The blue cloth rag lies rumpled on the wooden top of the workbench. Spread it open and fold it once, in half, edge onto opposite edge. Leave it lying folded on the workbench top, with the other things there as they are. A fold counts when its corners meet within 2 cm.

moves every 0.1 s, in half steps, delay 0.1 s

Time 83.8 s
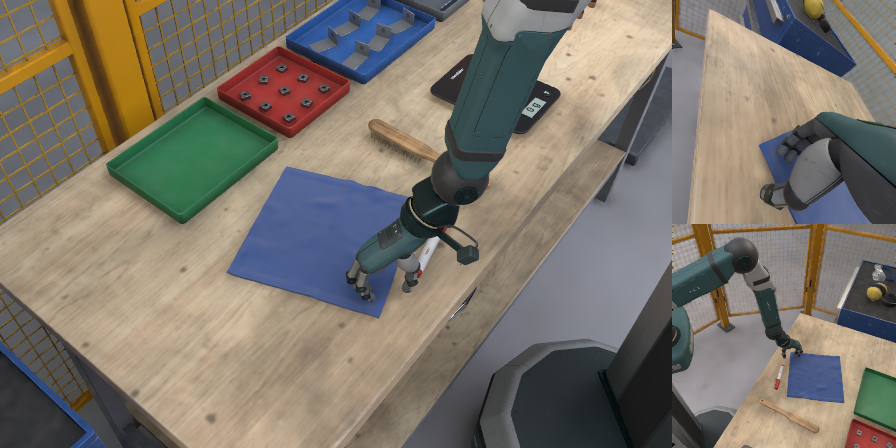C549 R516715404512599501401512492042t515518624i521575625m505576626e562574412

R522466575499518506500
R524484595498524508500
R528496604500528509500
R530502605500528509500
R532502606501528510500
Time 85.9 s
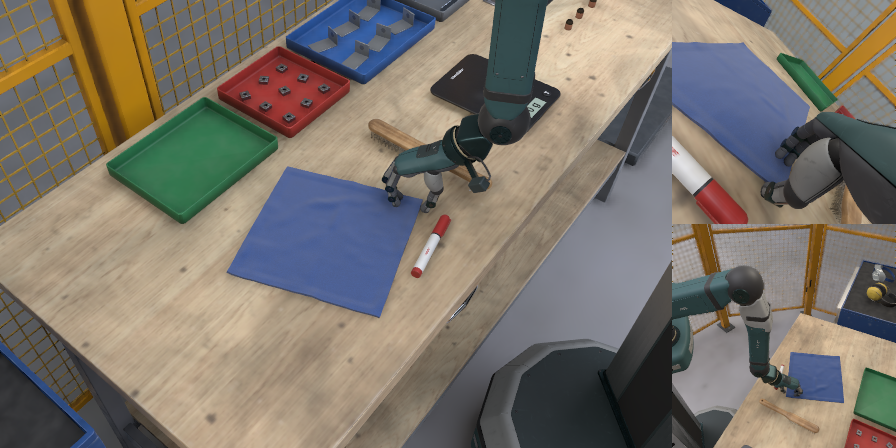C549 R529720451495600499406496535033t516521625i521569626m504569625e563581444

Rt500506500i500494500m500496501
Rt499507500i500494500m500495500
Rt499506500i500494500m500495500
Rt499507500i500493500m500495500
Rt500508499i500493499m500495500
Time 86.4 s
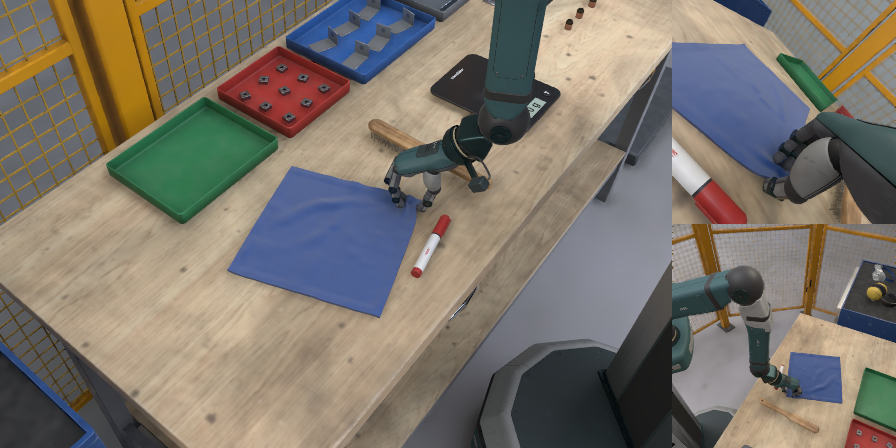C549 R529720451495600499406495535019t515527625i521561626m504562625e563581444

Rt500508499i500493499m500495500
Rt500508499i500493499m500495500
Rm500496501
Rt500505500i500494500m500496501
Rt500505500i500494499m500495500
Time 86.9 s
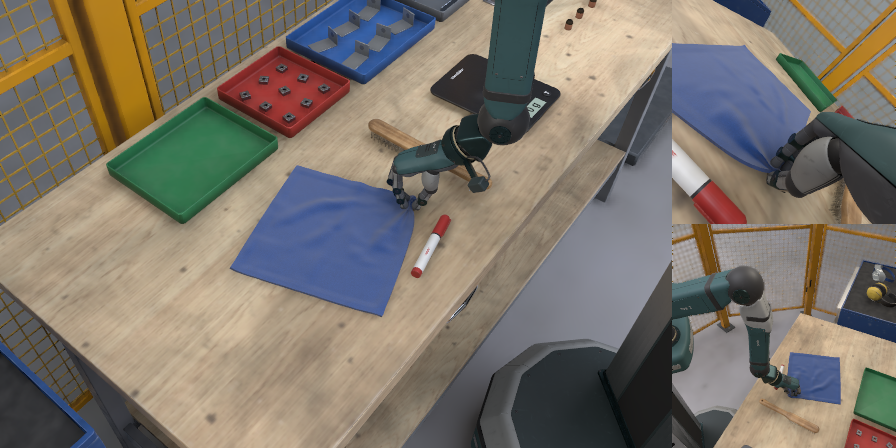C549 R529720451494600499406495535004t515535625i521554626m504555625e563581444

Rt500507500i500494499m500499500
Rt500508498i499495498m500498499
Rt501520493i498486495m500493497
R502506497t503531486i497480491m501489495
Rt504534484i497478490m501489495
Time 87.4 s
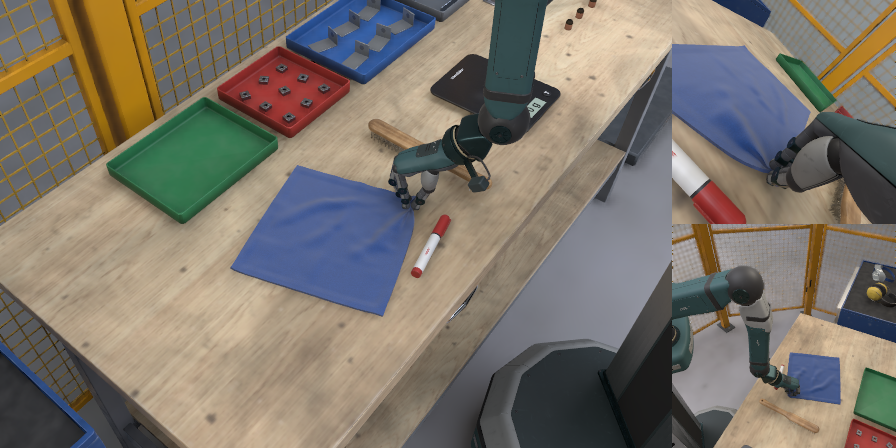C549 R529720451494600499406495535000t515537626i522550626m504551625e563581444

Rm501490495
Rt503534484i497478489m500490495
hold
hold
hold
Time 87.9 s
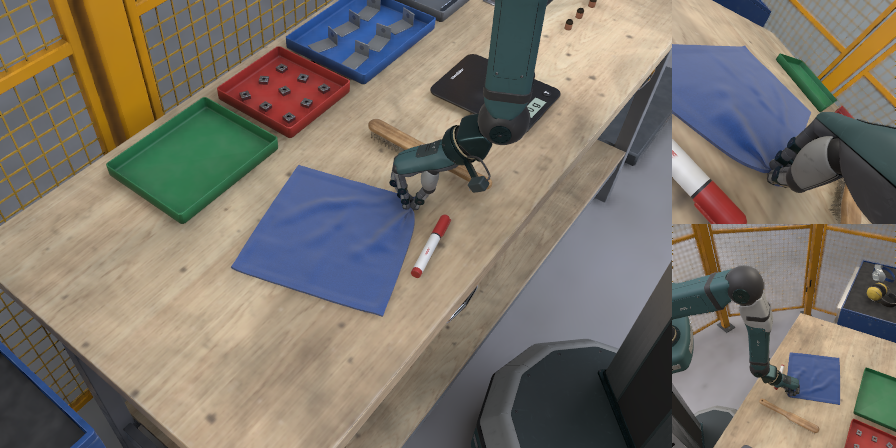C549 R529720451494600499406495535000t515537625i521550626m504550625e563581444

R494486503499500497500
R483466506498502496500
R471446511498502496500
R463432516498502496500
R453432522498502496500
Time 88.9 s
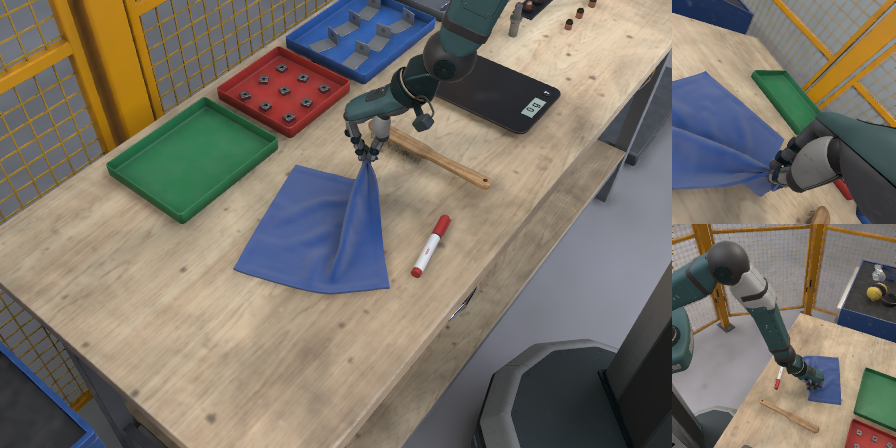C549 R507699461499600496408500539000t515538625i521550626m504549624e571566443

R430532538
R438550536501502503500
R452560528
R463562520499502502500
R477554512
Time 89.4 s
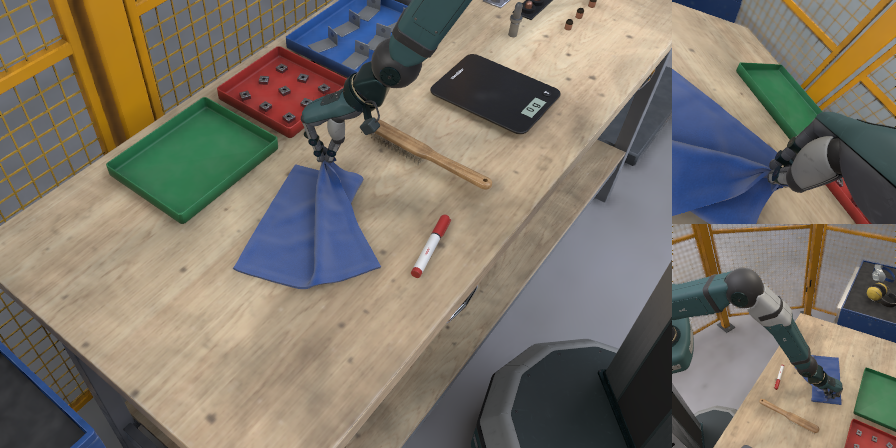C549 R491710470499600496409501541000t515538625i521550626m504549624e564581447

R487540506
R495522504
hold
hold
hold
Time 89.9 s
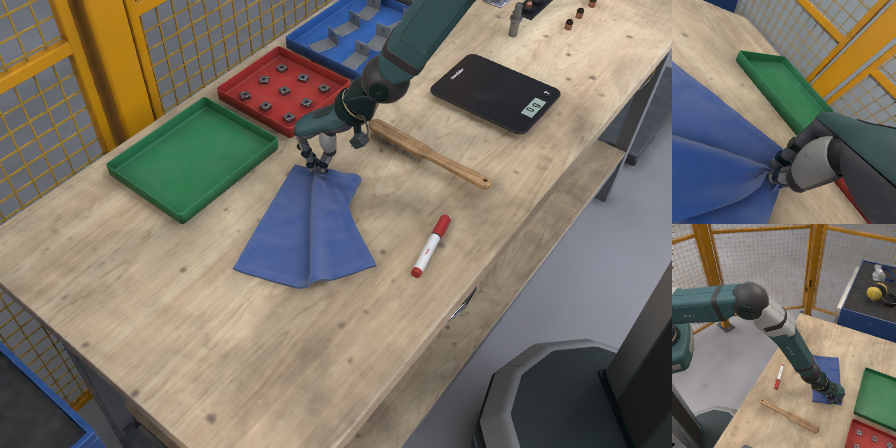C549 R488717471498600496409500541000t515538625i521550626m504549624e561590448

Rt503529487i498482492m501494497
Rt501510495i500499499m500507500
Rt500489499i500516501m500518501
Rt500480499i500523499m500522501
Rt501476500i499523498m500516500
Rt500487500i500513499m500511500
Rt500496500i500504500m500505500
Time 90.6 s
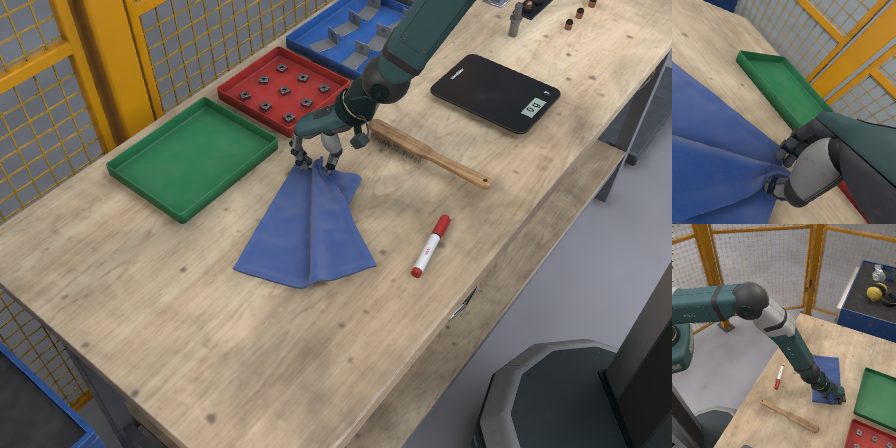C549 R488717471498600496409500541038t515519624i521574625m504571625e561590448

hold
hold
hold
R501486498
R501462498
R505444487503494499500
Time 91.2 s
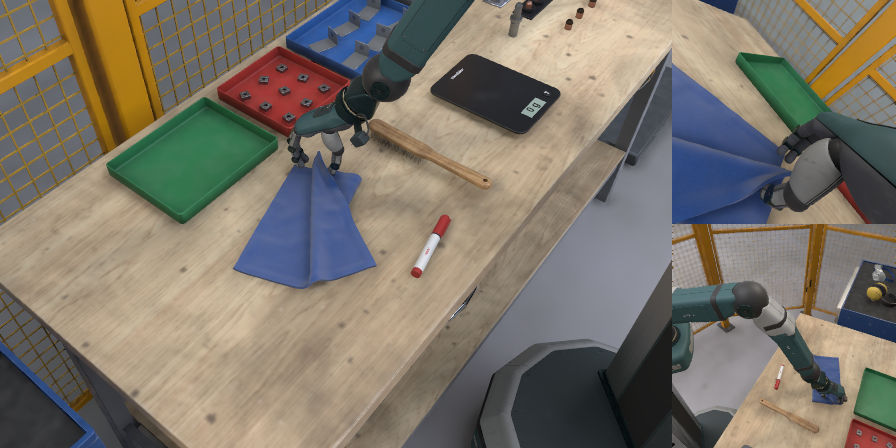C549 R488714471498600496409500541042t515518624i521576625m504575625e562587448

R513440468506488501500
R521456447509480500500
R525482432512474500500
R528500424514470499500
R531506421514470499500
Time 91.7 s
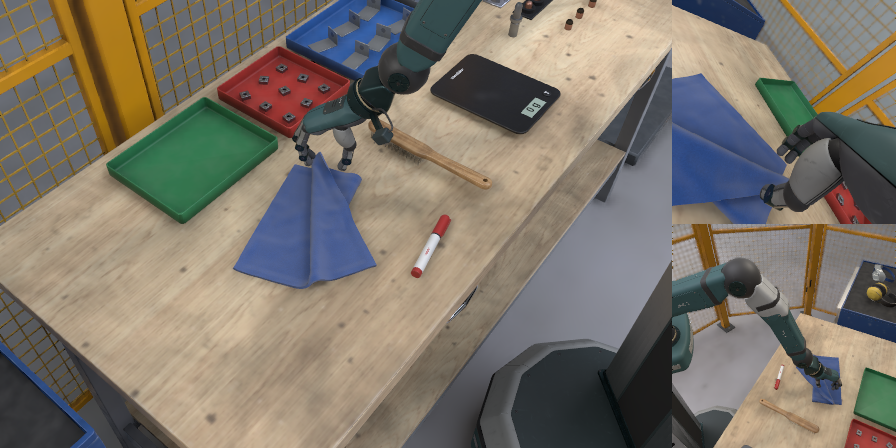C549 R494705457497600505403496522042t515518624i521576625m504575625e564575440

R531508421513470501500
R532508419513470501500
R531508418513468501500
R531508418515468502500
R531514421514468503500
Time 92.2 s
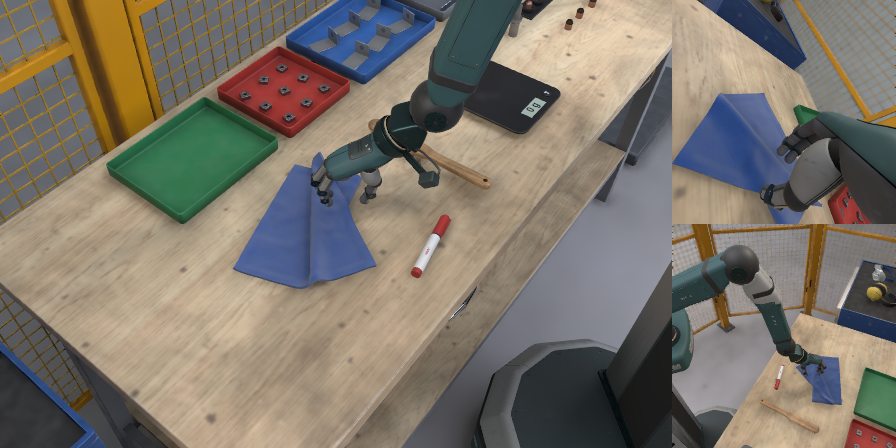C549 R502706439494599516400494496042t515518624i521576625m504575625e564573432

R529522425512470502500
R525536436511474501500
R516552456506482501500
R508556474503490502500
R502544488
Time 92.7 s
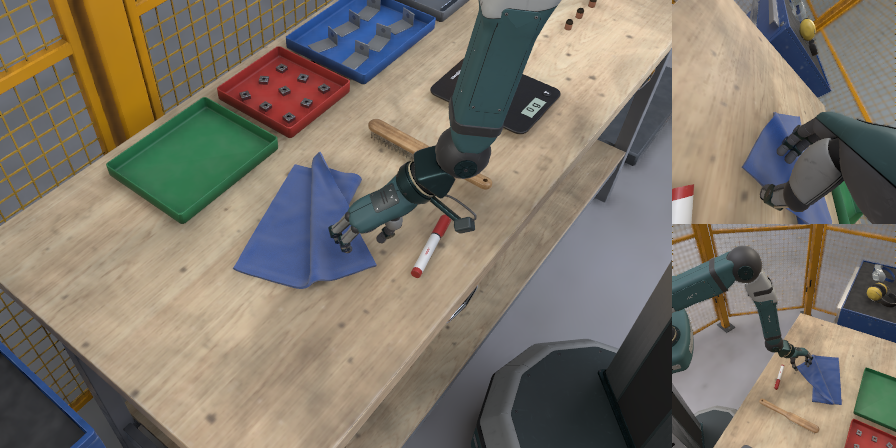C549 R508717424487596524404494472042t515518624i521576625m504575625e559581422

R502528497
hold
hold
Ri500499500
Rt501500501
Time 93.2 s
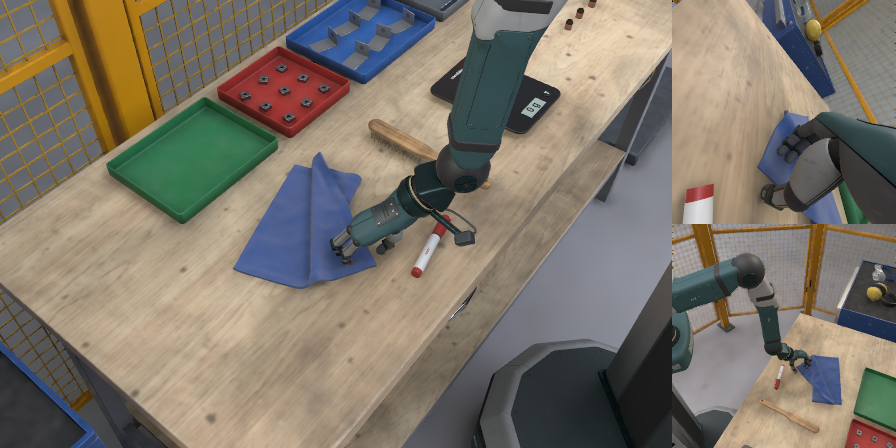C549 R508720423486596524404493472042t515518624i521575625m504575625e558584422

Rt500504501i500495500m500495500
hold
R500506500t500505500i500495500m500495500
Rt501506500i500495500m500495500
R498506499i500495500m500495500
Rt501506500i500495500m500495500
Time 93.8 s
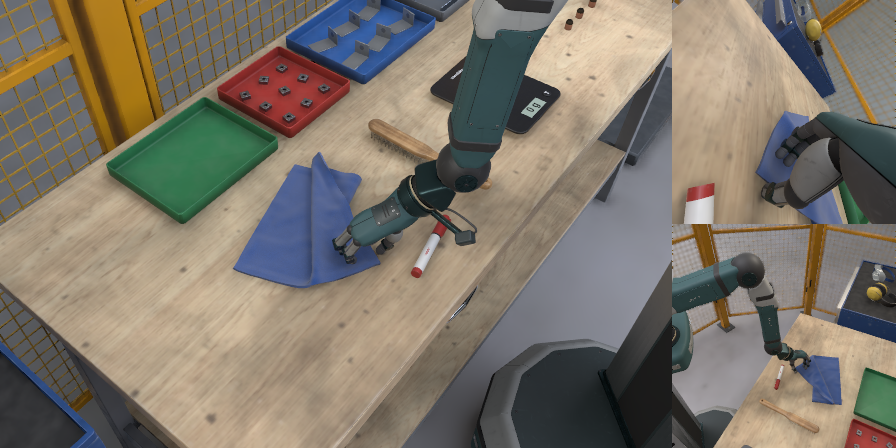C549 R508720423487596524404494472032t514521625i521569625m504568625e558584422

Rt501507499i500495500m500495500
Rt501508499i500495500m500495500
Rt501507500i500495500m500495500
Rt501505500i500494500m500495500
Rt501505500i500494500m500495500
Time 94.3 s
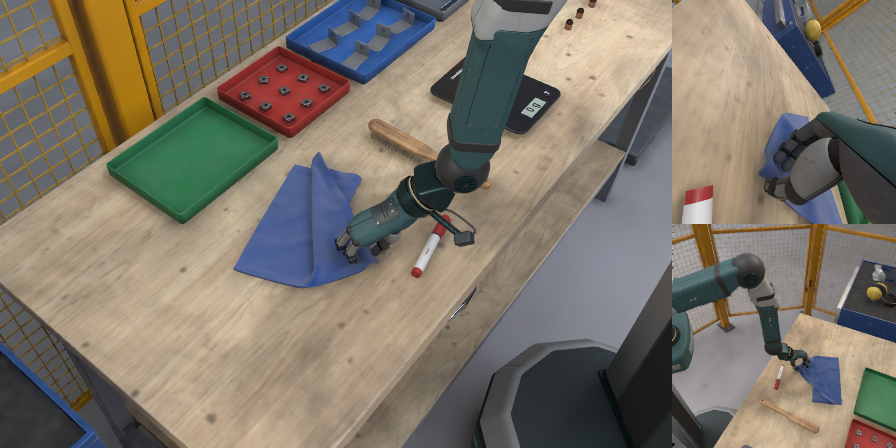C549 R507720423486596524404493472018t514528625i521563626m504560625e558584422

Rt501506500i500493500m500495500
Rt500505500i500498499m500495500
Rt500505500m500495500
Rt500506500m500494500
Rt500506500m500494500
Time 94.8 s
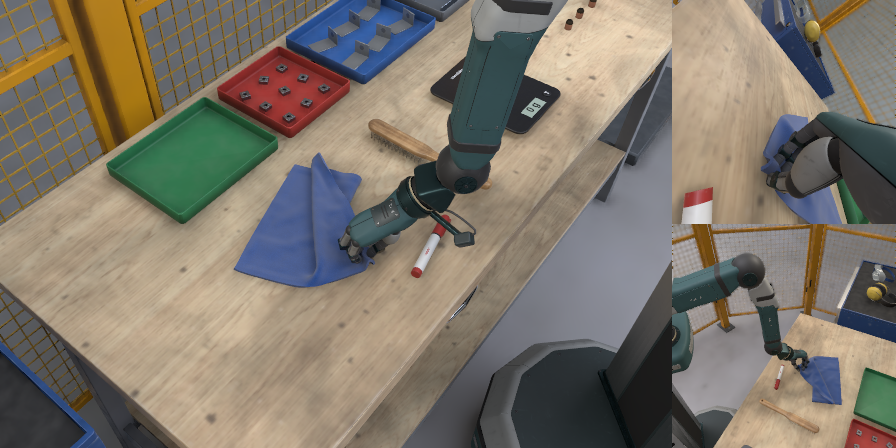C549 R508720423486596524404493472006t515535625i521559625m504553626e558584422

Rt500507499m500494499
Rm500497499
Rt501516495i500492498m501493496
Rt503526489i500485494m501490494
Rt504534484i499481492m501487492
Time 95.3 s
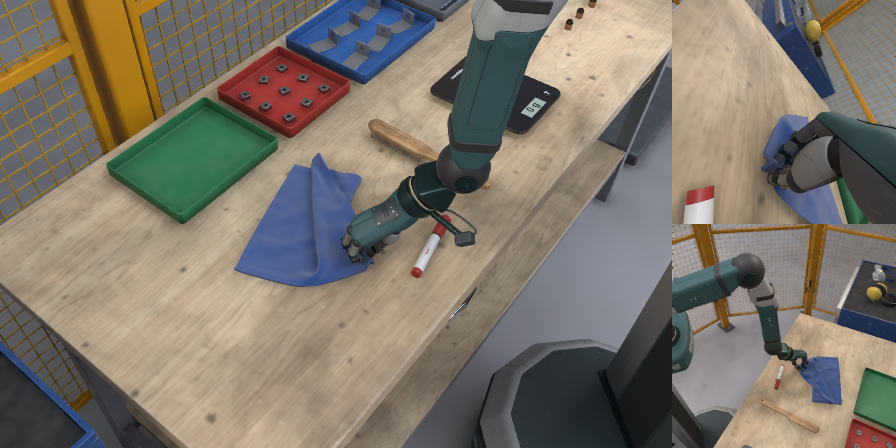C549 R508720423486596524404493472001t515538625i521557625m504551627e558584422

hold
Rt504532485
hold
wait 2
R495488501496506495500
R489470503490512494500
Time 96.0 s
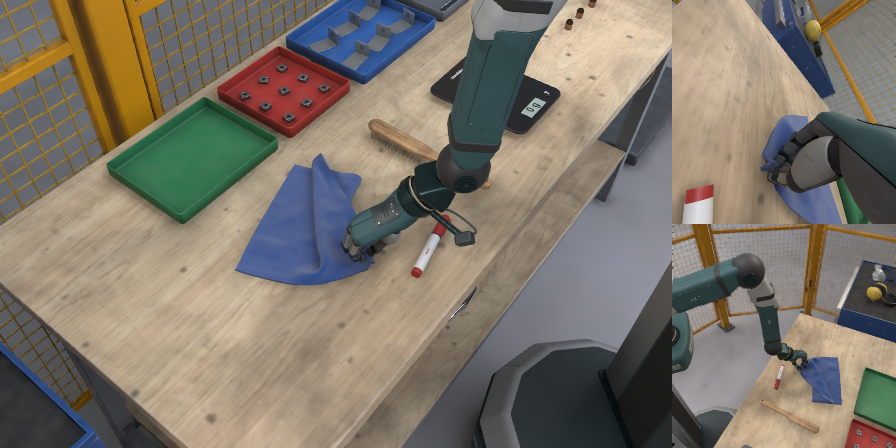C549 R508720423487596524404493472000t516538625i520555624m508552627e558584422

R484452504486516492500t502529487i500486494m497486493
R481440505484520491500t501522492i500491497m497489495
R474434506484522491500t500517494i500495498m497491496
R467436506483522493500
R455442506482522495500t501517494i499494498m499491496
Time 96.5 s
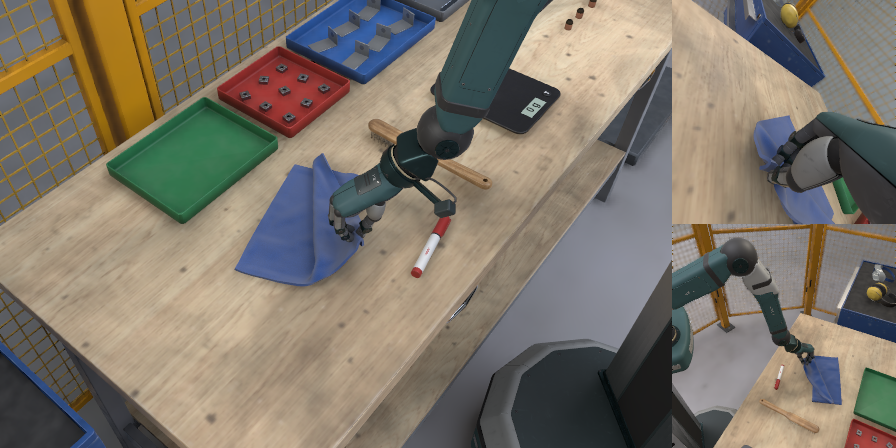C549 R502704424498599510400498492001t515538625i521556624m505552627e564570423

R444446505483524497500
R437450505482524499500
R434458503484524500500
R434474503485522503500
R436494503485522503500m502492496
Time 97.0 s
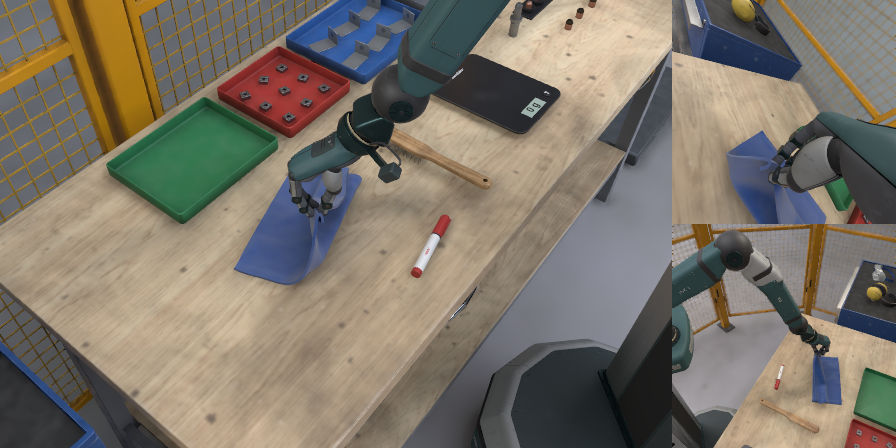C549 R487693424499600496401500511000t515538625i521556625m503551627e566567424

R439516502484522504500t502519493i500493497m502491496
R442534501484522504500t502518494
R443552499484522504500t502519493
R444562500485520505500t502522492i499491497m500490495
R453572501490514506500t503525490i499489496m500489494
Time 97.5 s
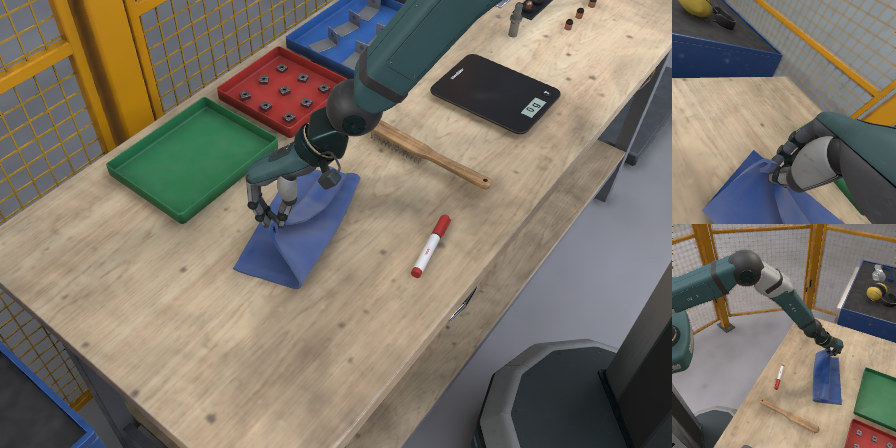C549 R471701424495598481405501531000t515538625i522555624m505551627e559580424

R466576503495508504500t503528488i498487495m500488493
R477566503t504531486i498486493m501487492
R486548504t505533484i499484492m503486492
R495526501m503487493
Rt503526489i499488495m502489495
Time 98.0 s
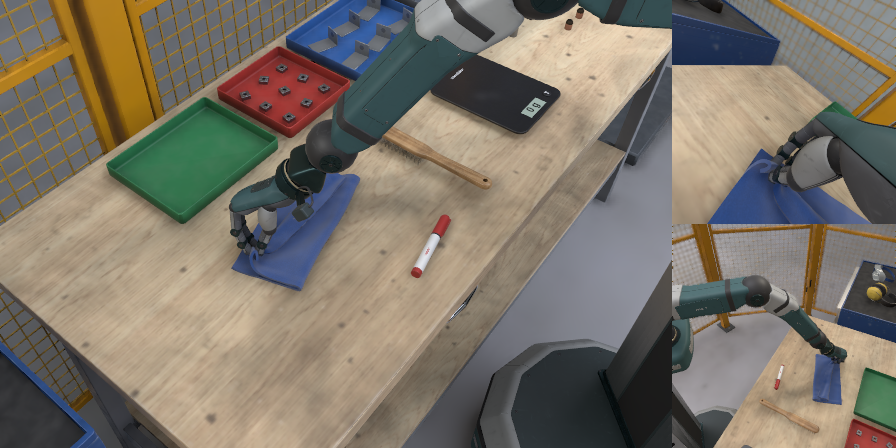C549 R463717424492597478407500536000t516540625i525554624m503547625e554601425

Rt500518494i496494498m501494498
Rt500516494i496495498
hold
Rt501517494i498493497
Rt501516494m502495497
Rt501509496i499497498m501501498
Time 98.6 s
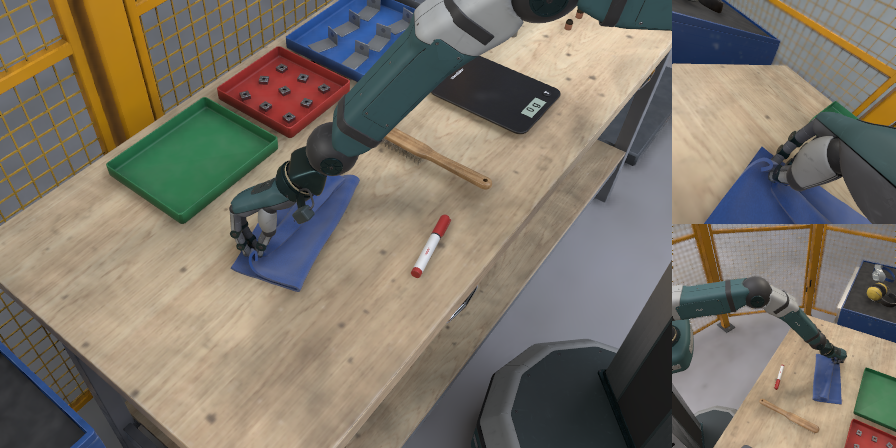C549 R463717424491597478407500536000t515540625i522556625m503547626e554601425

Rt500495499i499506500m500513499
Rt499485500i499511501m500518500
Rt499483500i500511501m501515500
Rt500488500m501512500
Rt500495500i500503500m500505500
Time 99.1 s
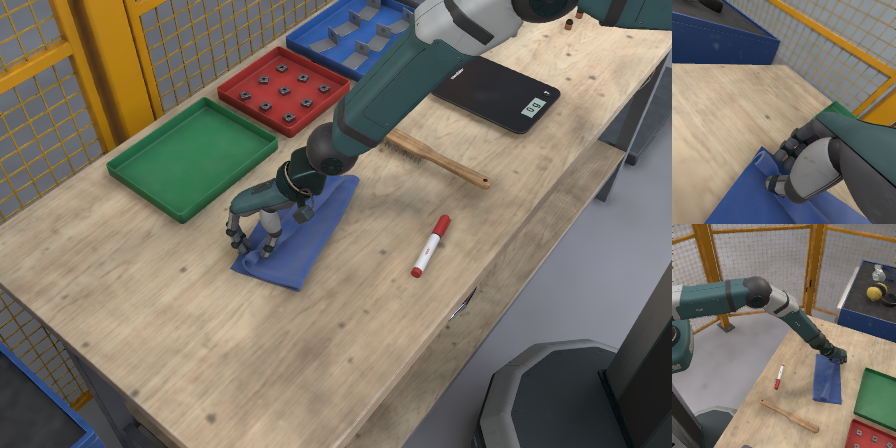C549 R463717424491597478407500536025t515527624i521568626m504565625e554601425

Rt500499500
R497500501
R488502505500502500500
R478502510
R470502513500502500500
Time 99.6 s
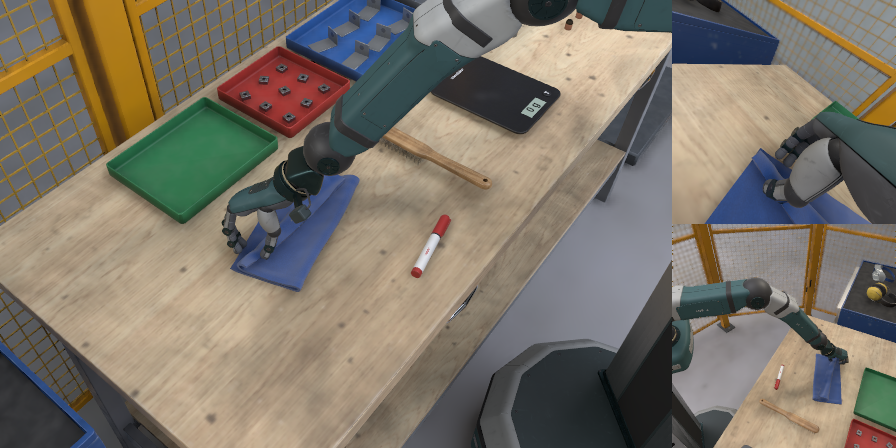C549 R461717425491597478407500537030t515524624i521569625m504569625e554603425

R466504515500502500500
R466504515500502500500
R470498513499502502500
R482474508499502502500
R493446505
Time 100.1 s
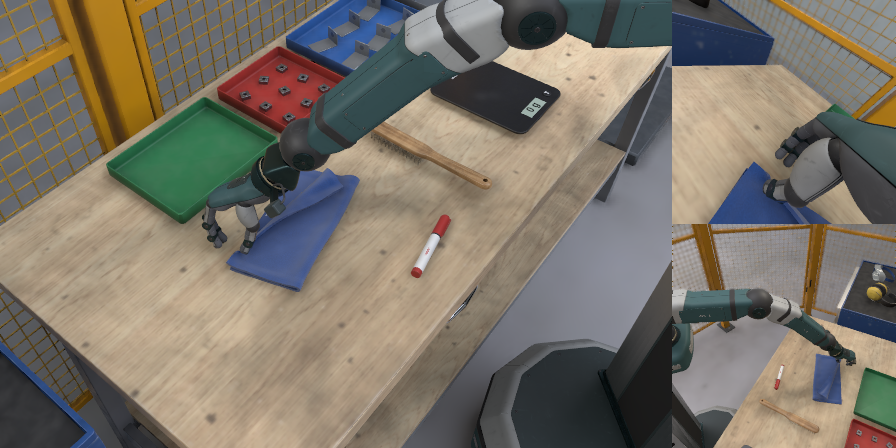C549 R453717428491597478408500538030t515524624i521569625m504569625e554611426

R501436503
R502442501
R500466500
R500488500
hold
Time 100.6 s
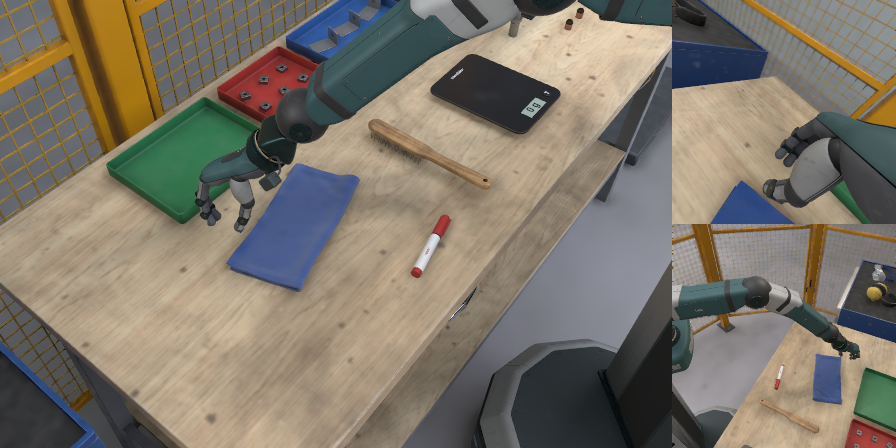C549 R453705429491597478408500538030t515524624i521569625m504569625e554600426

hold
R518492480503494499500t500488500i500512500m500512500
R537486459505486499500t500476500i500524500m500521500
R555480439508480498500t500468500i500532499m500529501
R565478427511476497500t500475499i500524498m500524500
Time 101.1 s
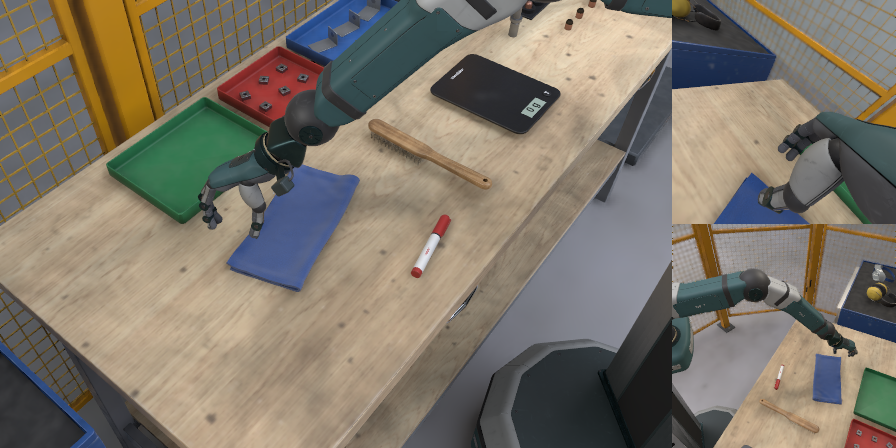C549 R460702421493598481405499530075t515502625i521593626m504590626e556591423

R571476421511474497500t500486498m500517499
R574474418511472497500i500504499
R575474416511470497500
R575474414511468497500
R575476414511468497500
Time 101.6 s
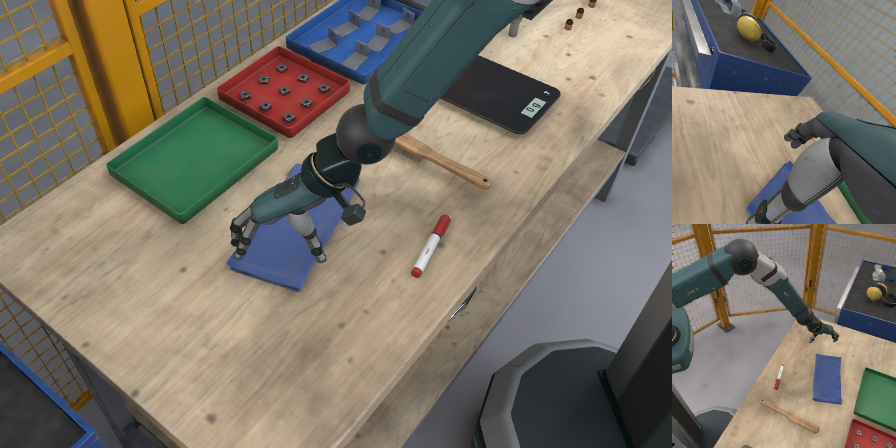C549 R478696403497599489400498507096t515488623i521606624m504606625e561576415

R574476415511468497500
R571476421510470499500
R564478428510472499500
R549484443507478500500
R536490456505484499500
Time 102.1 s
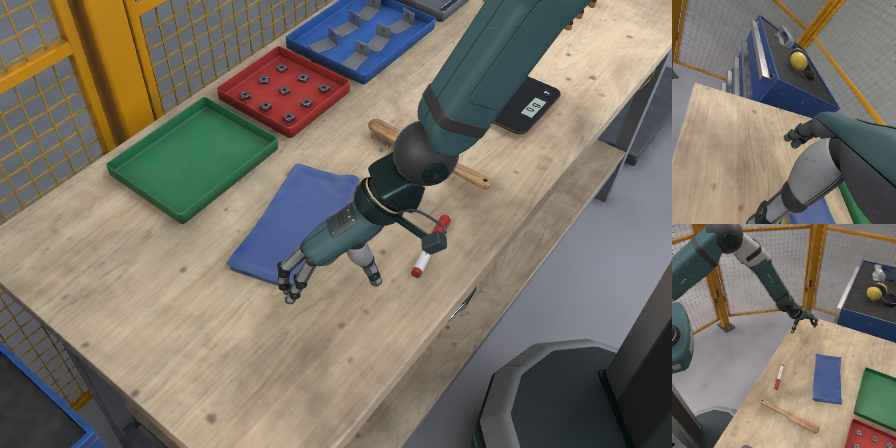C549 R497689383499600499402499478096t515488623i521606624m504607625e570563403

R521494475503490499500
hold
R502500497
hold
hold
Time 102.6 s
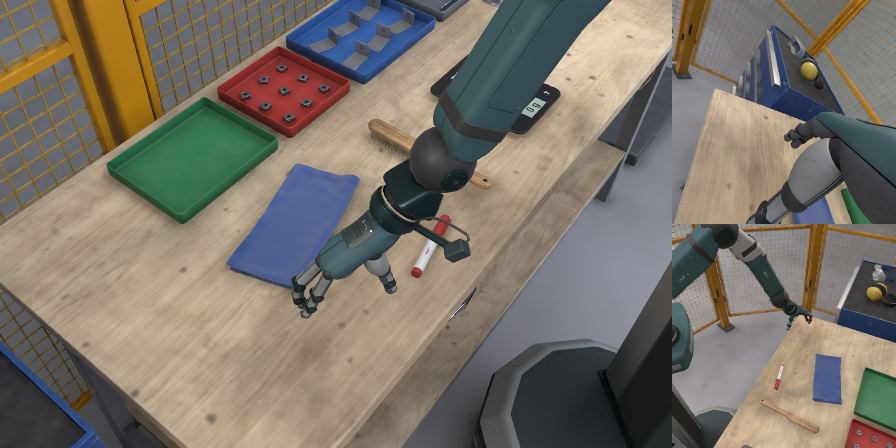C549 R499689379499600501403500474096t515488623i521606624m504607625e572561402

hold
hold
hold
hold
hold
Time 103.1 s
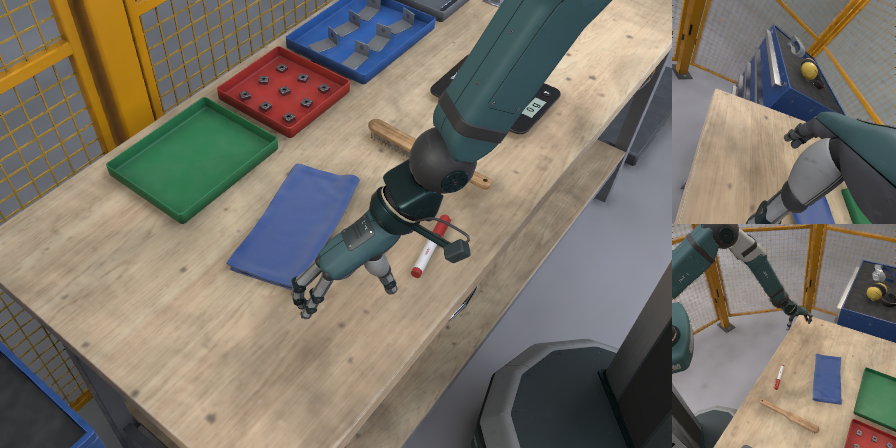C549 R499689379499600501403500474096t515488623i521606624m504607625e572561402

done
